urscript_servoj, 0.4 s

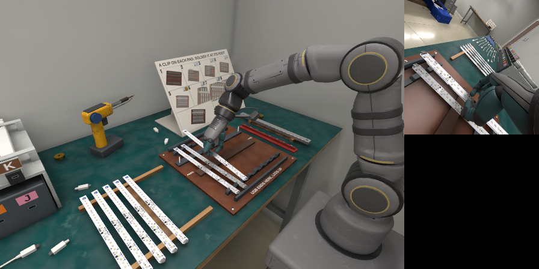R joints -6 13 -3 105 42 67 -106, 427 129 53, 0 0 -100, -1 100 0, 5, tips 15 26 90, 15 50 92, 6 38 53. Torso joints 378. Base. Camera 61 520 450, 62 -59 -52, -68 -74 2
servoj([-0.1008, 0.2211, -0.0489, 1.8401, 0.7311, 1.1622, -1.8564])
rq_move(238)
set_thumb([0.015, 0.026, 0.090])
set_index([0.015, 0.050, 0.092])
set_middle([0.006, 0.038, 0.053])
set_torso([0.378])
set_base([0.000, 0.000, 0.0000])

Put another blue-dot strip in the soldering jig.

servoj([-0.0663, 0.2701, -0.1463, 1.8579, 0.7427, 1.1985, -2.0021])
rq_move(255)
set_thumb([0.015, 0.031, 0.089])
set_index([0.016, 0.046, 0.090])
